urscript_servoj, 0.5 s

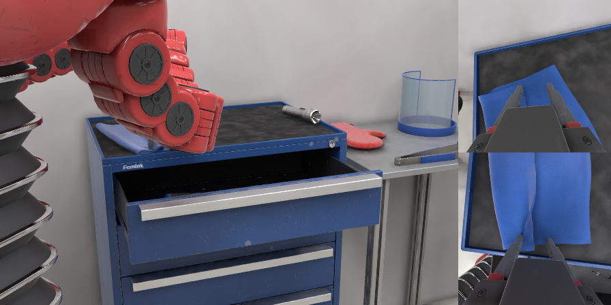R joints 21 24 -34 11 -17 -36 -12, 638 114 986, 16 18 -97, 74 -67 0, 50. L joints 33 32 -20 0 -20 -24 49, 823 304 1004, 43 34 -84, 61 -79 0, 50. Torso joints 688. Camera -561 -686 1399, 85 43 -30, 45 -89 -1
servoj([0.3634, 0.4153, -0.5946, 0.1850, -0.3014, -0.6365, -0.2052]) # right
rq_move(96) # right
servoj([0.5761, 0.5645, -0.3561, -0.0018, -0.3470, -0.4199, 0.8502]) # left
rq_move(95) # left
set_torso([0.688])

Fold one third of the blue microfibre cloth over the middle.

servoj([0.3533, 0.4208, -0.5897, 0.1880, -0.2833, -0.6431, -0.2107]) # right
rq_move(97) # right
servoj([0.5751, 0.5646, -0.3553, -0.0018, -0.3464, -0.4200, 0.8492]) # left
